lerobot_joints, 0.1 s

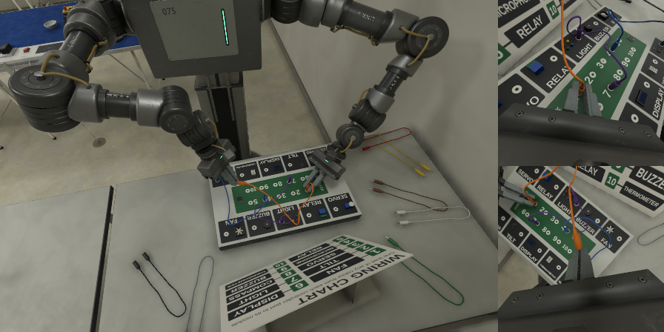R joints 94 4 -108 109 -52 -18 -51, 457 62 181, 20 37 -91, 88 -48 0, 2. L joints 65 70 -120 112 5 -2 -123, 431 305 64, 45 -61 -65, -81 -59 0, 11. Torso joints 795. Base. Camera 862 130 831, -57 -2 -82, 5 100 -6
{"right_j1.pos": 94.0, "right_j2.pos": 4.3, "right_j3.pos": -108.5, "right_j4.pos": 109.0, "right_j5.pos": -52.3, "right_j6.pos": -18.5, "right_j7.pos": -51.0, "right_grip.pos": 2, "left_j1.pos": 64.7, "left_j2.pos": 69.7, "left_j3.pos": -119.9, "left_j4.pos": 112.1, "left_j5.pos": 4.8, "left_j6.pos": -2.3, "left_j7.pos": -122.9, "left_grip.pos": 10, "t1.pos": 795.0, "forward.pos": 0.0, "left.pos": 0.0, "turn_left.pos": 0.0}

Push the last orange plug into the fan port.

{"right_j1.pos": 93.9, "right_j2.pos": 4.2, "right_j3.pos": -108.5, "right_j4.pos": 108.3, "right_j5.pos": -52.2, "right_j6.pos": -18.0, "right_j7.pos": -51.4, "right_grip.pos": 0, "left_j1.pos": 63.5, "left_j2.pos": 68.4, "left_j3.pos": -120.0, "left_j4.pos": 110.2, "left_j5.pos": 5.6, "left_j6.pos": -1.9, "left_j7.pos": -122.8, "left_grip.pos": 0, "t1.pos": 794.4, "forward.pos": 0.0, "left.pos": 0.0, "turn_left.pos": 0.0}
